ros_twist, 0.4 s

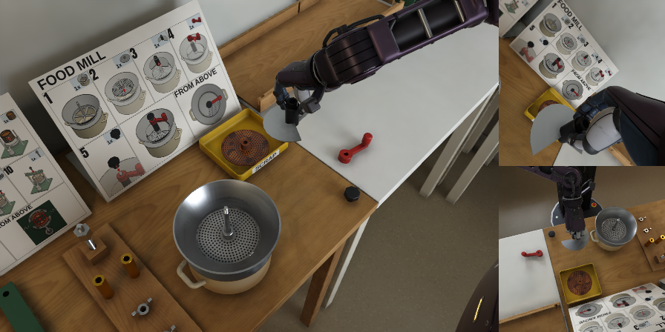R 485 -251 262, 2 -10 -99, 99 -11 3, 18, tips 12 23 104, 20 54 105, 5 54 105, -8 36 47, -18 35 43. Base. Camera 189 223 804, 39 -47 -79, -77 -64 0

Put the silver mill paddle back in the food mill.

twist: {linear: {x: -0.016, y: 0.161, z: 0.014}, angular: {x: 0.18, y: 0.03, z: 0.02}}
gripper: {position: 0.003}
thumb: {thumb_x: 0.000, thumb_y: 0.000, thumb_z: 0.000}
index: {index_x: 0.000, index_y: 0.000, index_z: 0.000}
middle: {middle_x: 0.000, middle_y: 0.000, middle_z: 0.000}
ring: {ring_x: 0.000, ring_y: 0.000, ring_z: 0.000}
little: {little_x: 0.000, little_y: 0.000, little_z: 0.000}
cmd_vel: {linear: {x: 0.000, y: 0.000}, angular: {z: 0.000}}
